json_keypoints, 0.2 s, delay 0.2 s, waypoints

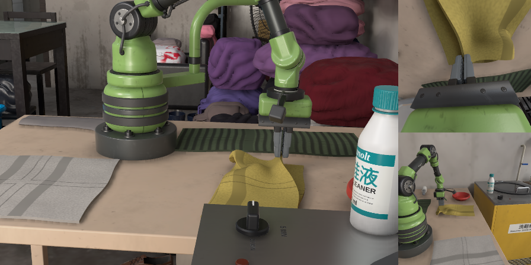R 297 139 797, -1 -1 -100, -71 -71 1, 4. Camera 931 -595 1110, -74 61 -28, 64 77 1
{"arm": {"points": [297.9, 140.2, 917.1, 305.1, 147.7, 797.0, 288.3, 131.0, 797.3]}}

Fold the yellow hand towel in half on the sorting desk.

{"arm": {"points": [301.1, 147.8, 903.2, 307.8, 154.8, 783.2, 293.4, 141.0, 783.3]}}
